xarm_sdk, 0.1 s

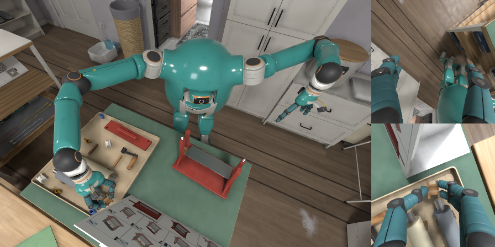R 627 -335 62, 25 28 -93, 75 -67 0, 18, tips 0 -18 145, 12 17 146, -12 18 146. L 240 420 182, 0 0 -100, 42 -91 0, 126, tips 0 75 145, 12 -74 147, -12 -74 147. Base. Camera 767 -62 782, -59 0 -81, -6 100 5
right.set_servo_cartesian([627.2, -335.4, 61.9, 180.0, -22.0, 48.3])
right.set_gripper_position(121)
right.move_thumb(0.0, -17.8, 144.7)
right.move_index(11.5, 16.6, 146.1)
right.move_middle(-11.5, 18.1, 146.1)
left.set_servo_cartesian([240.1, 420.1, 182.0, 179.9, 0.0, 25.1])
left.set_gripper_position(850)
left.move_thumb(0.0, 75.1, 145.4)
left.move_index(11.5, -74.1, 146.5)
left.move_middle(-11.5, -74.1, 146.5)
base.move(0.0, 0.0, 0.0)

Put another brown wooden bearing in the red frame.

right.set_servo_cartesian([613.4, -337.1, 96.9, 180.0, -22.0, 49.1])
right.set_gripper_position(21)
right.move_thumb(0.0, -3.1, 139.1)
right.move_index(11.5, 4.5, 142.0)
right.move_middle(-11.5, 6.7, 142.5)
left.set_servo_cartesian([240.0, 420.1, 182.0, 179.9, 0.0, 25.1])
base.move(0.1, 0.0, 0.0)
